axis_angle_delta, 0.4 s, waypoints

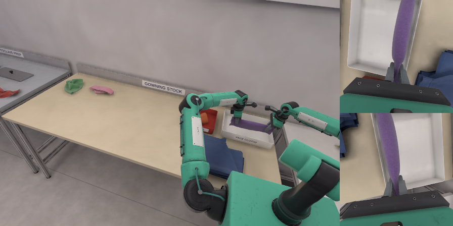R 739 -114 138, 16 20 -97, 99 -2 16, 12. L 741 77 140, 15 -21 -97, -99 2 -16, 13. Base. Camera -276 296 901, 76 19 -62, 29 -95 7

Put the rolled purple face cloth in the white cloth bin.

right position: 3.8 0.0 -3.7; rotation: 0.08 -1.00 0.00 1.7; gripper: 0.8
left position: 3.8 0.1 -3.8; rotation: -0.03 -0.99 0.11 2.2; gripper: 0.8
base: 0.0 0.0 0.0
